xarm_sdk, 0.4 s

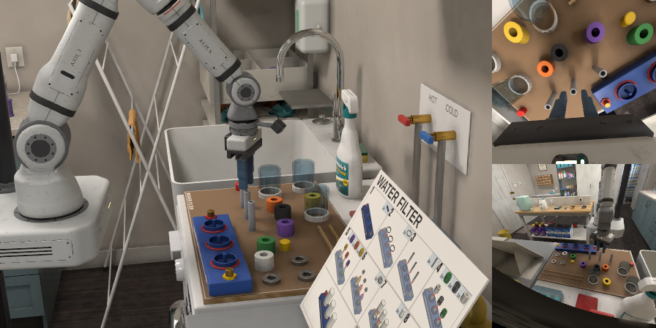R 506 56 107, 0 0 -100, -39 -92 0, 27. Base. Camera 450 -1549 708, 3 94 -33, 100 -5 -3
arm.set_servo_cartesian([505.9, 55.8, 107.5, 180.0, 0.0, -23.1])
arm.set_gripper_position(211)
base.move(0.0, 0.0, 0.0)

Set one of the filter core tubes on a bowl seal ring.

arm.set_servo_cartesian([505.8, 56.7, 69.7, 180.0, 0.1, -23.1])
base.move(0.2, 0.0, 0.0)
